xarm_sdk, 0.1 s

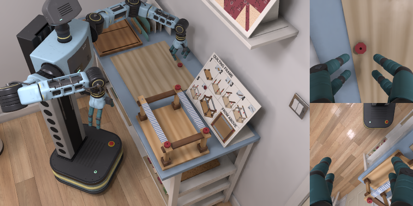R 360 -250 1138, 0 0 -100, 0 100 0, 112, tips 19 -66 131, 19 66 131, -19 66 131, -19 -66 131. L 477 501 895, 0 0 -100, -77 -64 0, 45, tips 19 30 131, 19 -30 131, -19 -30 131, -19 30 131. Base. Camera 884 -993 2259, -23 60 -76, 93 37 1
right.set_servo_cartesian([360.2, -249.8, 1137.5, 180.0, -0.1, -180.0])
right.set_gripper_position(850)
right.move_thumb(18.6, -65.9, 131.2)
right.move_index(18.6, 65.7, 131.2)
right.move_middle(-18.6, 65.7, 131.2)
right.move_ring(-18.6, -65.7, 131.2)
left.set_servo_cartesian([476.7, 500.7, 895.5, 179.9, -0.3, -50.3])
left.set_gripper_position(339)
left.move_thumb(18.8, 30.4, 131.0)
left.move_index(18.6, -30.3, 131.3)
left.move_middle(-18.6, -29.5, 130.6)
left.move_ring(-18.6, 29.8, 130.8)
base.move(0.0, 0.0, 0.0)

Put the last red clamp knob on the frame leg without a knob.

right.set_servo_cartesian([360.2, -249.6, 1137.6, 179.9, -0.1, -180.0])
left.set_servo_cartesian([476.5, 500.4, 891.6, 179.9, -0.3, -50.0])
left.set_gripper_position(327)
left.move_thumb(18.8, 28.9, 131.0)
left.move_index(18.6, -27.8, 130.8)
left.move_middle(-18.6, -27.7, 130.6)
left.move_ring(-18.6, 27.9, 130.8)
base.move(0.2, -0.2, 0.0)
